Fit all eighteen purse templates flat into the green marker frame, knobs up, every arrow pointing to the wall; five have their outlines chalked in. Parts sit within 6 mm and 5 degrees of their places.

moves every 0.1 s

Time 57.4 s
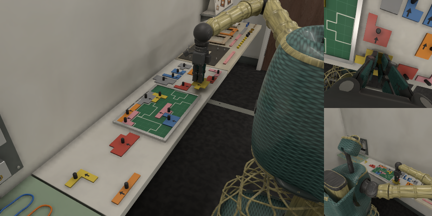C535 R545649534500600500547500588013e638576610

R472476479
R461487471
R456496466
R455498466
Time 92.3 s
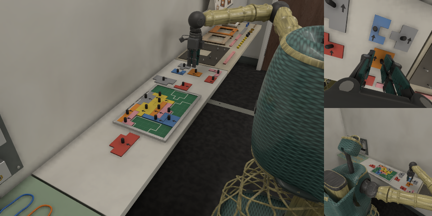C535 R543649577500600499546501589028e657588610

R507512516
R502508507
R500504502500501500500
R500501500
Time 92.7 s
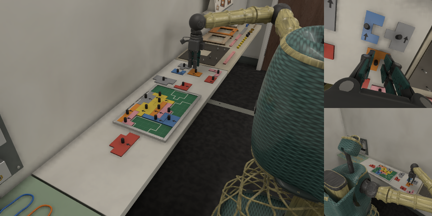C535 R544652580500600499547501588028e660591610

hold
hold
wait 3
R499499499
hold
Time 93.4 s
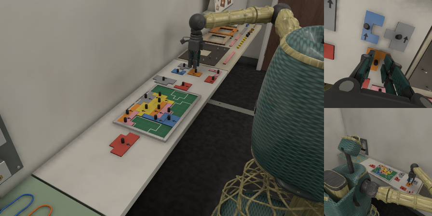C535 R544652580500600500547500588028e660591610

hold
hold
R500506498
R500513497500500500496
R500514498
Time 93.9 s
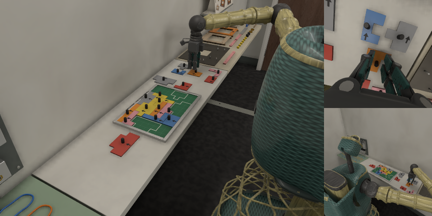C535 R544653579500600500547500588028e660591610

R500511499
R500506499
hold
hold
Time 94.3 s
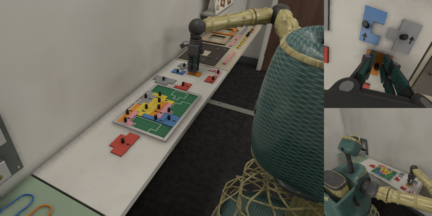C535 R544658579500600499547500588024e660591610

R500499499501500500483
hold
hold
hold
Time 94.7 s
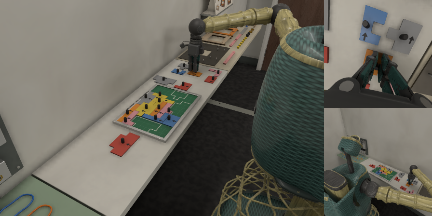C535 R544658579500600500547500588012e660591610

R500498500
R500491500
R499482499
R494473493
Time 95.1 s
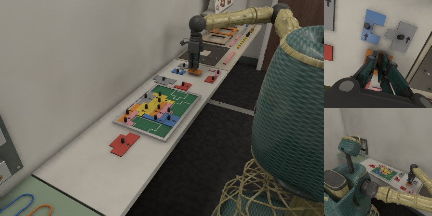C535 R543652579500600500547500588012e660591610

R487468486
R475475474
R466487465e455472502
R462496460
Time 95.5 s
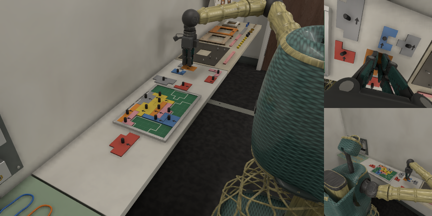C535 R534644569500600501547499588012e646580611

R461499459
R462500459
R462500459
R461500459
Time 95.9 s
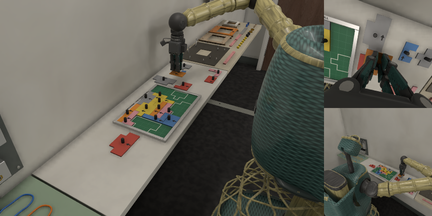C535 R515644549501600501547499588012e622569608

R461499459499500501500e445485486
R462501459
R463504461
R469507468
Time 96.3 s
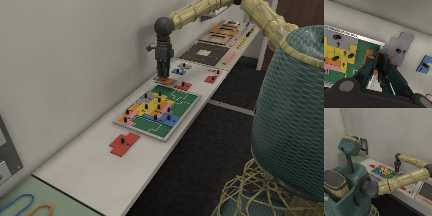C535 R499645532501600500547499588012e598562600

R476510475
R486510486
R494508494
R499504498
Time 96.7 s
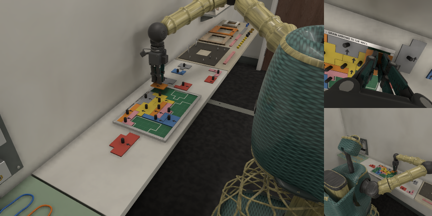C535 R494648527500600500547500588012e588561596

hold
hold
hold
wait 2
R500509499
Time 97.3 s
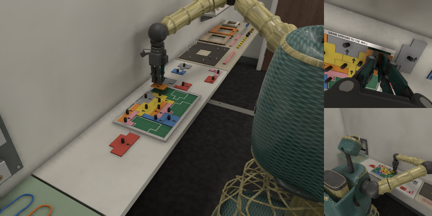C535 R494648527500600500547500588012e588562597

R501516499500499500500
R501516499
R501510500
R500506499
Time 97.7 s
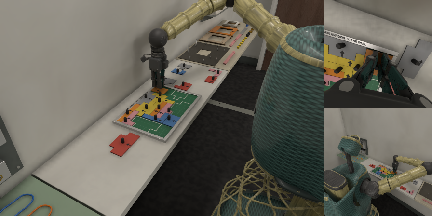C535 R494655527500600500546500589012e587564597

R500504499
R499502500
R498501500
R499501500
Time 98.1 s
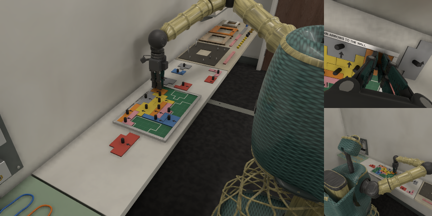C535 R494656527500600500546500589012e586564597

R500502500
R500501500
hold
hold
R500502500500500500514
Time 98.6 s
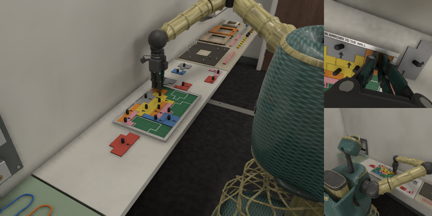C535 R494656527500600500546500589012e586564597

R500502500499500500509
hold
hold
R500495499500500500507
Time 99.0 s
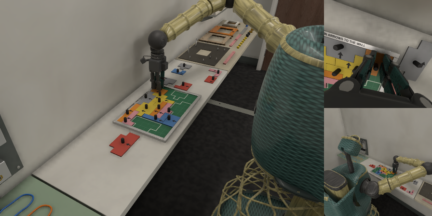C535 R494657527500600499546501589021e586565597

R500489499
R500482502
R501475506
R503476517
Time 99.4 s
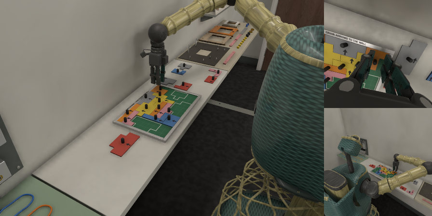C535 R494649528500600499546501589028e589562597

R505485533
R506495543501501500500e528509513
R506502545
R506507539
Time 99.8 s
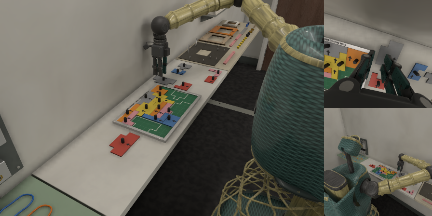C535 R497647547500600500547500588028e600565602

R504511531
R503512520
R501510510
R501506503
